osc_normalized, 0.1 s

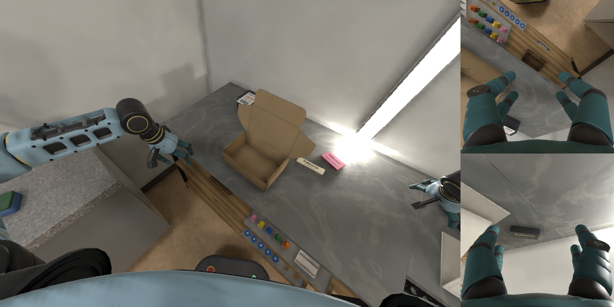R 395 -633 105, 17 -55 -82, 94 34 -3, 112, tips 19 -66 131, 19 66 131, -19 66 131, -19 -66 131. L 441 230 147, 17 -21 -96, 3 98 -20, 64, tips 19 40 131, 19 -41 131, -19 -40 131, -19 40 131. Base. Head 7 53. Camera 126 8 617, 60 7 -80, 12 -99 0

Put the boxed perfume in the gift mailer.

[-0.002, -0.121, -0.022, -0.014, -0.016, -0.041, -1.00, 0.000, 0.000, 0.000, 0.000, 0.000, 0.000, 0.000, 0.000, 0.000, 0.000, 0.000, 0.000, 0.000, 0.000, 0.000, 0.000, 0.000, 0.000, -0.15, 0.000, 0.000, 0.000, 0.000, 0.000, 0.000, 0.000, 0.000, 0.000, 0.000, 0.000, 0.000, 0.000, 0.000, 0.000, 0.000, 0.000]
